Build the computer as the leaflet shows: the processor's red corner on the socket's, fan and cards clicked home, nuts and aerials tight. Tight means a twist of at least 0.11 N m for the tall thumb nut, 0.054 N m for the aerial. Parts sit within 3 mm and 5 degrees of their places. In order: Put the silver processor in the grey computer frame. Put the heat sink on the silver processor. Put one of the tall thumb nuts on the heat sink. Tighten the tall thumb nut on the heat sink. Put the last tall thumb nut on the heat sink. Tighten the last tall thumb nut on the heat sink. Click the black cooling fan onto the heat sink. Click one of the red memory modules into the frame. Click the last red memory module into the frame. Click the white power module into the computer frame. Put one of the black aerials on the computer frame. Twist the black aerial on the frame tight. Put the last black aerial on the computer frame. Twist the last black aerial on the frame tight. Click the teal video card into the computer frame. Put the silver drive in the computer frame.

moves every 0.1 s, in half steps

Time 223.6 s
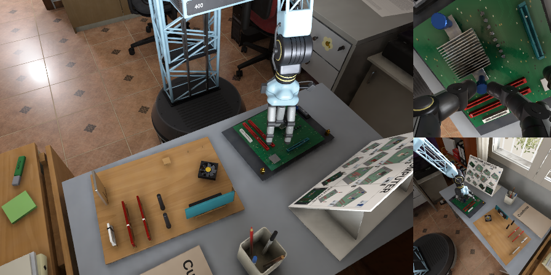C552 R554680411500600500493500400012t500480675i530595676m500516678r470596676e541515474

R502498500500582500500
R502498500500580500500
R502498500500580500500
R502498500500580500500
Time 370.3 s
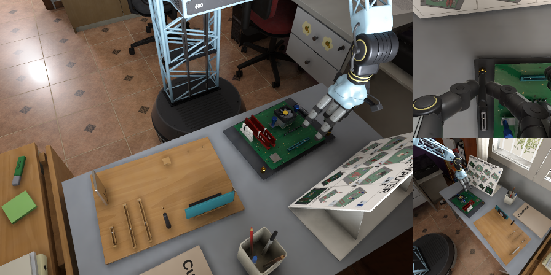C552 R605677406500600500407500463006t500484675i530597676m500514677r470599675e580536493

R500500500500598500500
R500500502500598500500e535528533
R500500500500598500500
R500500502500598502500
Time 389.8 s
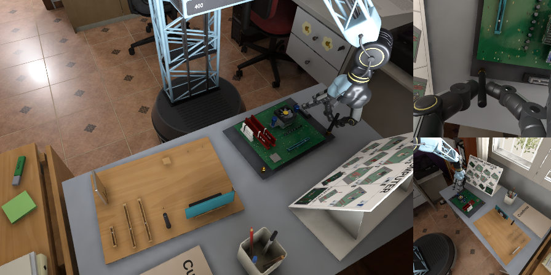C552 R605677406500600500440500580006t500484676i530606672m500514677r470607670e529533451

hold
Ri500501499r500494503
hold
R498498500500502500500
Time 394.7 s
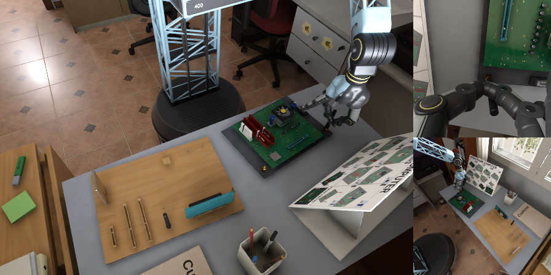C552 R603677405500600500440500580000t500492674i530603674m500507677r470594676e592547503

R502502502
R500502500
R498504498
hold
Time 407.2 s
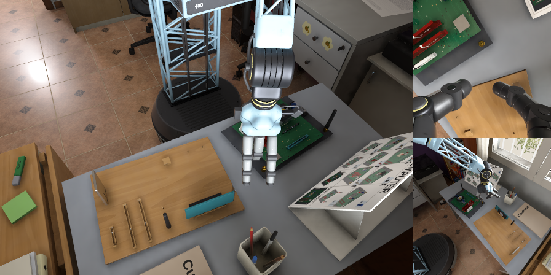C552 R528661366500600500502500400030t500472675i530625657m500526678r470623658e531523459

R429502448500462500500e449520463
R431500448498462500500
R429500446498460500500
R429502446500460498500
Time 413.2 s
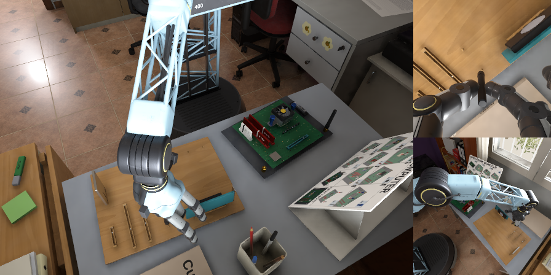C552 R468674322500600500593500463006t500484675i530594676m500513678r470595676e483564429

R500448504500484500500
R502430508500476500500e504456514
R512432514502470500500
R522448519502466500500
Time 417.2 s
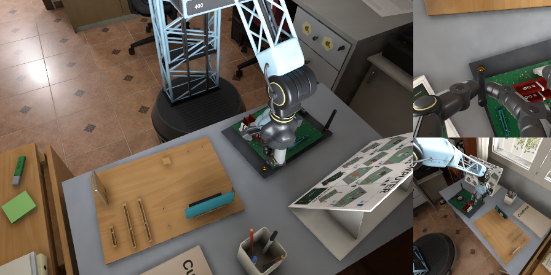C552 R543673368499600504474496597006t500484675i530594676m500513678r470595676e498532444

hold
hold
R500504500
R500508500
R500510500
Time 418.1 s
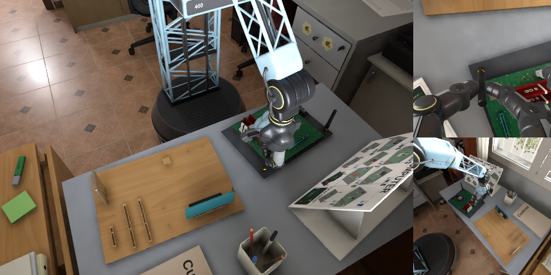C552 R542676368499600504475496597006t500484675i530594676m500513678r470595676e498533443

R500506502
hold
hold
R500502500500518500500
R500504502500542500500
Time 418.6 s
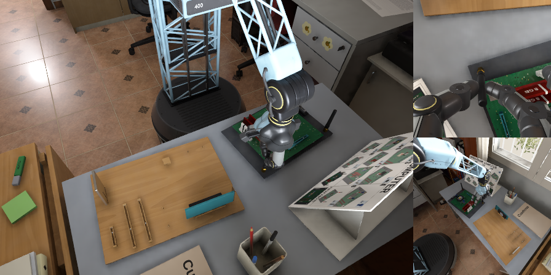C552 R542676368500600504478496598006t500484675i530594676m500513678r470595676e498533443

R500504502500568500500
R500502502500586500500
R502502502500596500500
R502502502500600502500
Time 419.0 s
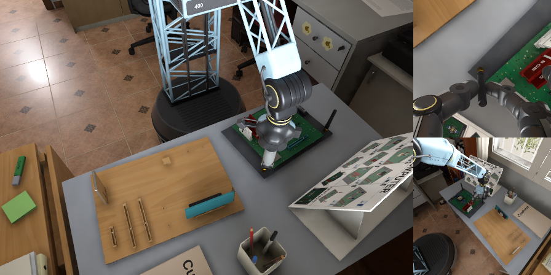C552 R542676368502600503533496594006t500484675i530594676m500513678r470595676e504531445

R502502500500600502500
R502502500500600500500
R502502502500600500500e546492515
R502502502500598500500
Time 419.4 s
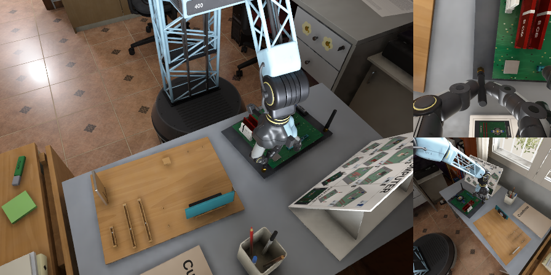C552 R542676368503600502582497558006t500484675i530594676m500513678r470595676e512529448

R502502500500598500500
R502502500500600500500
R502502500500600500500
R502502500500598500500e554502519
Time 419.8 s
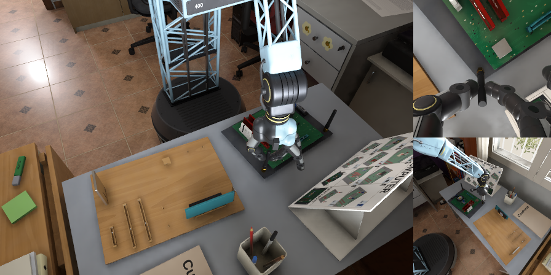C552 R543676369504600500598496483006t500483675i530594676m500513678r470595676e521528452

R500502500500598500500
R502502500500598500500
R500502498500600500500
R500502498500600500500
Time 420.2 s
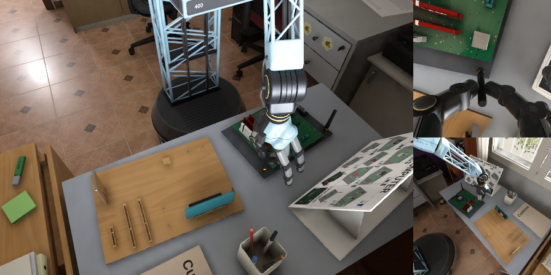C552 R543676368503600497565496424006t500484675i530594676m500513678r470595676e531529455

R500502498500598502500
R500502500500598502500
R500504500500600500500e560522519
R500504500500600500500
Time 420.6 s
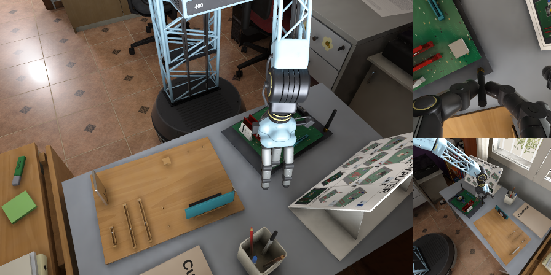C552 R543676368500600496500496400006t500484675i530594676m500513678r470595676e543532459

R500504500500598500500
R500504500500598500500
R500502500500598500500
R500504500500600502500
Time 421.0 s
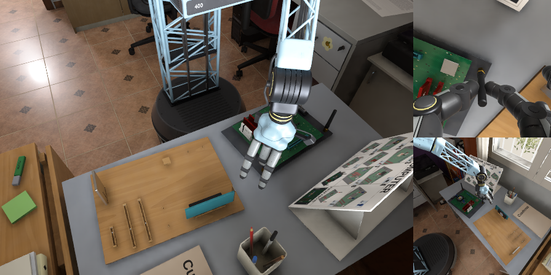C552 R543676368498600497436497423006t500484675i530594676m500513678r470595676e552537462

R500504500500600500500e550538513
R500502500500598500500
R500502500500596500500
R500502500500596500500
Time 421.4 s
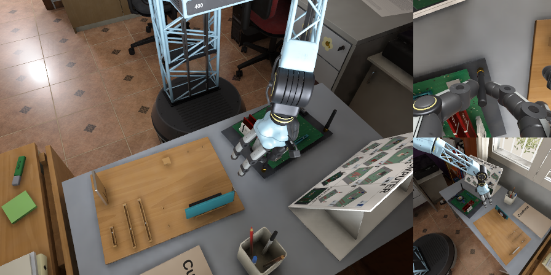C552 R542676368497600499402497482006t500484675i530594676m500513678r470595676e561544464

R500502502500594500500
R500502502500594500500
R500502500500594500500e528536505
R500502500502594500500
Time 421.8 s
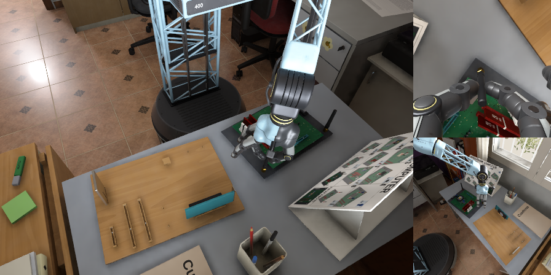C552 R542676368497600501408497539006t500484675i530594676m500513678r470595676e567550465

R500502500502594500500
R500502500500594500500e522530503
R500502502500582500500
R502502502500564500500
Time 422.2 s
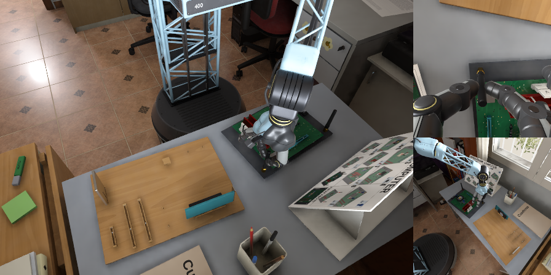C552 R542676368498600503457496590006t500484675i530594676m500513678r470595676e571556466

R502502500500540500500
R502502500500518500500
hold
hold
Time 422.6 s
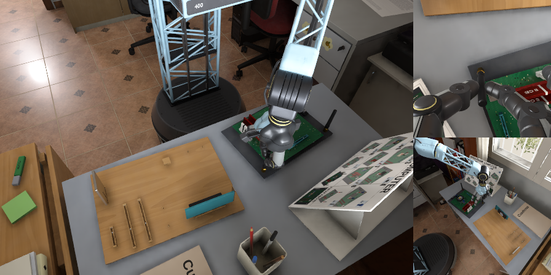C552 R542676368499600503475496597006t500484675i530594676m500513678r470595676e572557466

Rt500507497m500488495
Rt500502499m500496499
Rt500499500m500501500
hold
Rt500499500
Rt500499500m500500499
Rt500496500m500503500
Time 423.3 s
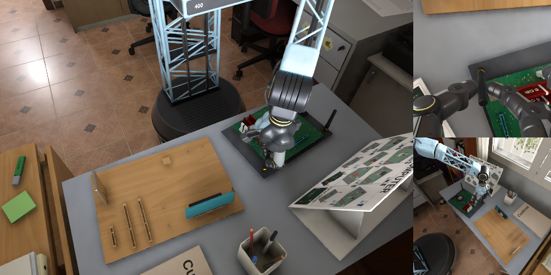C552 R543676368499600504474496597011t500481676i530594676m500516678r470595676e572557466

Rt500492500i500511494m500508500r500511494
Rt500492500i500517491m500509500r500517491
R498500500t500496500i500517491m500506500r500517490
Ri500515490m500502500r500515490
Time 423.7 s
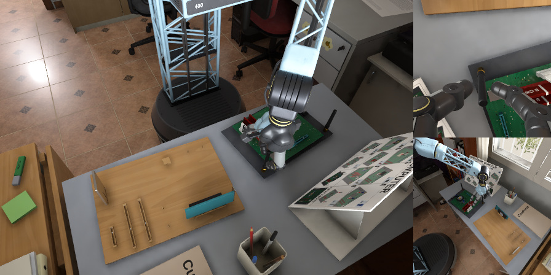C552 R543676368499600503474496597025t500475676i530610668m500524678r470610668e572557466

Ri500514490r500513490
R500500500498496500500i500511491r500510492
R502500500496476498500
R502502502494454496500
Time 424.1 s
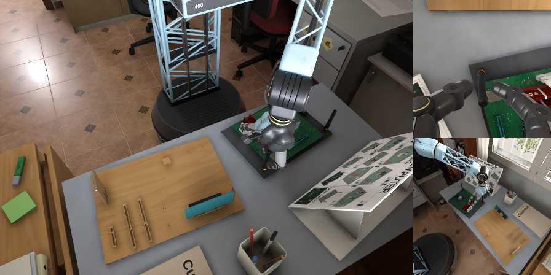C552 R543677368499600502468498595026t500474676i530623658m500524678r470623658e572556466

R500500502496430498500e454440489
R500500500498412500500r500501499e436430479
R498496498498404500500
R500500500500404500500
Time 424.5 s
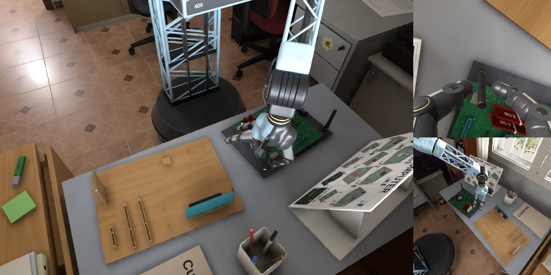C552 R542677368500600500416500555026t500474676i530624657m500524678r470624657e561545464

R502500502500406500500
R500498500500406500500
R500498500500404498500
R500498500502402500500
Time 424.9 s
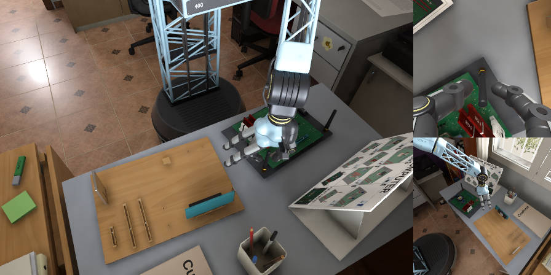C552 R543677368500600500401500490026t500474676i530624657m500524678r470625657e554539461

R498498500500402500500e464482489
R500500502500402500500
R500500502500400500500
R500498500500398500500
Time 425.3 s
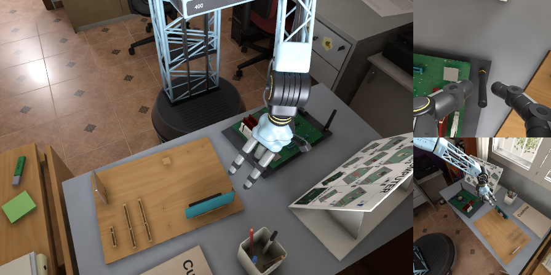C552 R543677368500600500432499427026t500474676i530624657m500524678r470625657e546535459

R500498500502398500500
R502498500500396500500
R500500500500396500500
R498500502500396500500
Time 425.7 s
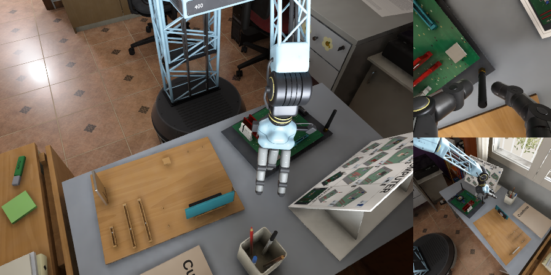C552 R543677368499600500499500400026t500474676i530624657m500524678r470625657e536532456

R498498500502396500500
R498498500502396498500
R498500500502396498500e456494483
R498500500500396500500
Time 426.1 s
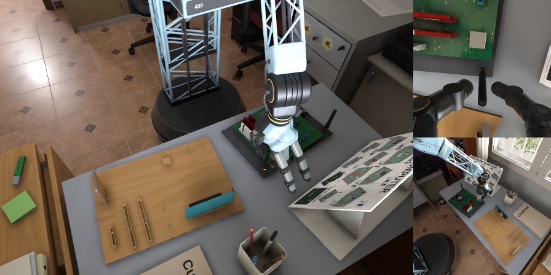C552 R542676368500600500567500426026t500474676i530624657m500524678r470625657e526530452

R502500500500396500500
R500502500500396500500
R498500498500396500500
R498500500500396500500
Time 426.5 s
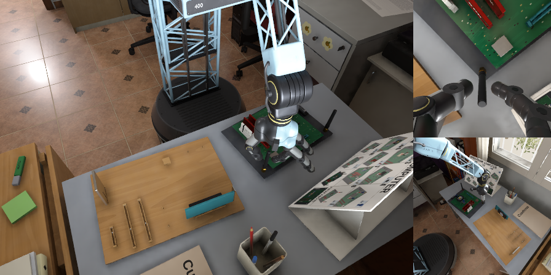C552 R543676368499600500600501492026t500474676i530624657m500524678r470625657e517529450

R500500500500396500500
R498500500500396498500
R500500500500398498500
R498500500500398500500
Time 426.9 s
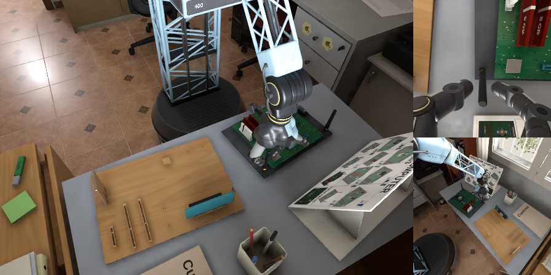C552 R542676368500600500584500554026t500474676i530624657m500524678r470625657e506530447

R500500500500396500500
R500500500500396500500
R500500500500396500500
R502500500500398500500
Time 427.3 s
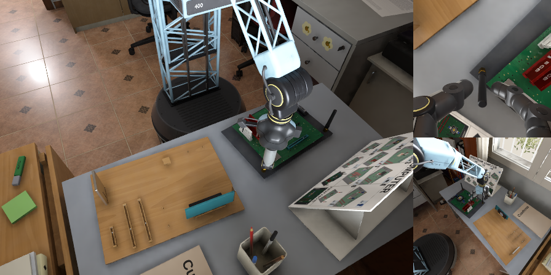C552 R543676368500600500516500599026t500474676i530624657m500524678r470625657e496532444

R502500500502412500500
R500500500500432500500
R500500500500460500500
hold
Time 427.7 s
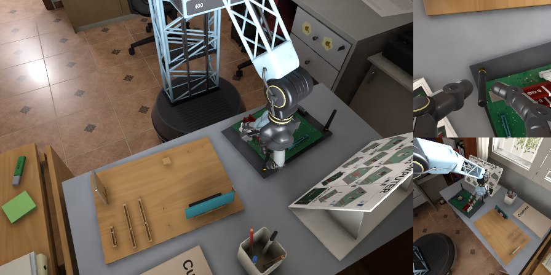C552 R543676368500600500474500597026t500474676i530624657m500524678r470625657e490535442

hold
hold
Rt500502500m500497500
Rt500505500m500495500
Rm500495500
